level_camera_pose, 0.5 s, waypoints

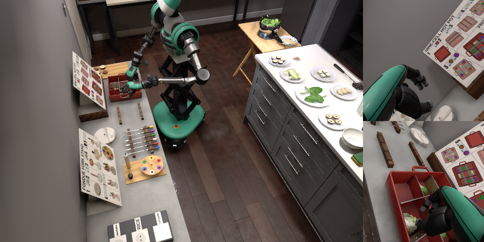R -384 1365 1662, -1 100 0, -58 0 -82, 8, tips 15 31 125, 15 63 126, 6 44 76, -10 40 66, -21 39 59. L -379 1202 1337, -60 74 -29, 78 63 -1, 31, tips 15 -24 124, 23 -70 125, 6 -70 125, -10 -40 66, -22 -38 59. Base. Camera 1435, 0 74 67, 100 0 0
R404841666499600500442500418008t500500500i500500500m500500500r500500500l500500500 L405800584440574471578563499031t500500500i500500500m500500500r500500500l500500500 B500500500

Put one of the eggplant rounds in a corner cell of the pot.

R391831676489599506445499416013t501495500i500505500m500500499 Lm500501500
